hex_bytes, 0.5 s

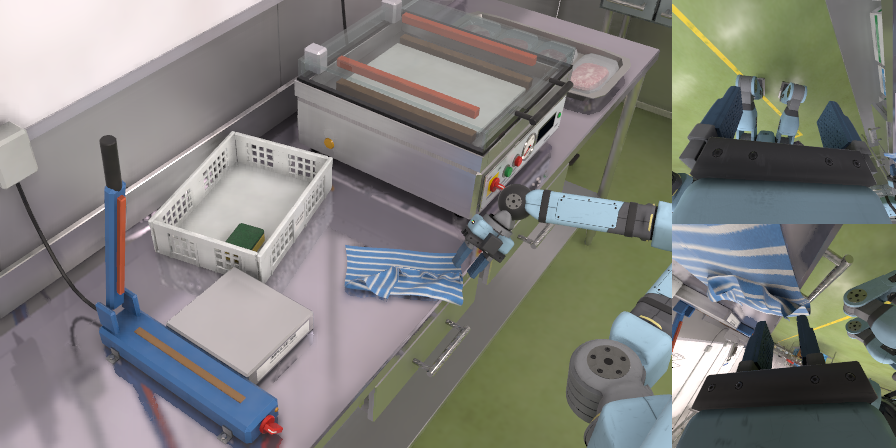R 290 1170 1190, -57 74 -35, 82 54 -20, 32. L -30 1041 435, 0 100 0, -15 0 99, 94. Camera 2071, 1 66 75, 100 -1 0

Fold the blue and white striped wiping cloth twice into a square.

75175E66D680926805A90800801800800800800000
